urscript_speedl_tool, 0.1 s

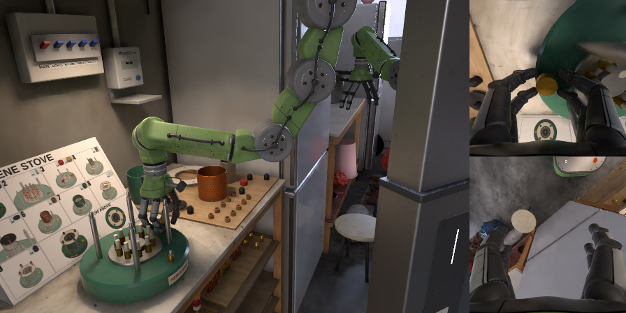R 498 271 1382, 0 100 0, -91 0 -41, 126, tips 18 -74 147, 18 74 147, -18 74 147, -18 -74 147. L -220 472 827, 0 100 0, -46 0 -89, 34, tips 19 26 146, 18 -25 146, -18 -24 146, -18 25 146. Base. Camera 542, -1 33 95, 100 4 0

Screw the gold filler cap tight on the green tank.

speedl(in_tool([0.000, 0.000, 0.000, 0.00, 0.00, 0.00]), a=5) # right
rq_move(0) # right
set_thumb([0.000, 0.000, 0.000]) # right
set_index([0.000, 0.000, 0.000]) # right
set_middle([0.000, 0.000, 0.000]) # right
set_ring([0.000, 0.000, 0.000]) # right
speedl(in_tool([0.003, -0.007, 0.002, 0.00, 0.00, -0.62]), a=5) # left
rq_move(183) # left
set_thumb([0.000, 0.000, 0.000]) # left
set_index([0.000, 0.000, 0.000]) # left
set_middle([0.000, 0.000, 0.000]) # left
set_ring([0.000, 0.000, 0.000]) # left
set_base([0.000, 0.000, 0.00])
